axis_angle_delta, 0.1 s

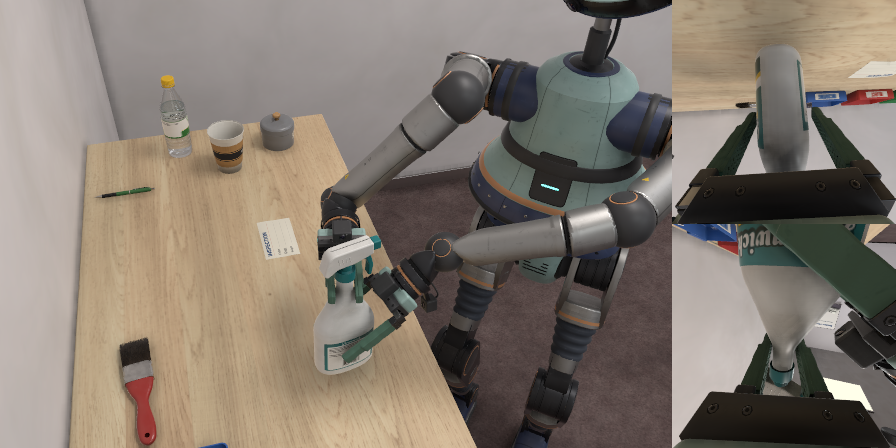R 625 -190 223, 84 54 -1, -54 84 0, 31. L 618 -204 108, 69 -49 -53, 58 81 0, 80. Camera 1237 154 969, -66 -39 -65, -51 86 0

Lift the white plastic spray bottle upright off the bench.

right position: -0.1 0.0 0.2; rotation: 0.06 -0.99 -0.10 0.1; gripper: 0.0
left position: -0.1 0.0 0.1; rotation: 0.05 0.03 -1.00 0.5; gripper: 4.0
